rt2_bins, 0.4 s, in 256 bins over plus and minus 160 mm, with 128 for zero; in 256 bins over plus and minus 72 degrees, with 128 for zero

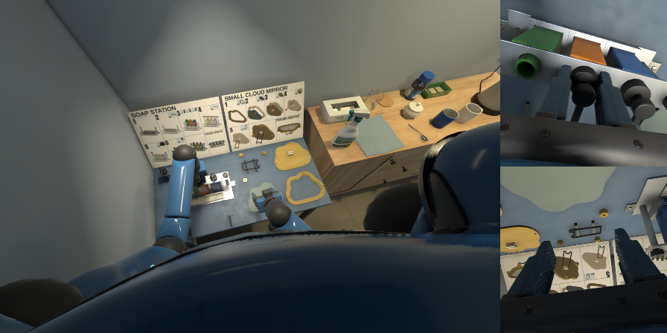R 351 -136 137, 63 3 -78, -5 100 0, 70. L 484 119 124, 0 0 -100, 8 -100 0, 31. Base. Camera 91 -16 951, 44 -11 -89, -24 -97 0

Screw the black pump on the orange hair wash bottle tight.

0 128 128 128 128 128 128 65 128 128 128 128 128 128 138 128 128 128
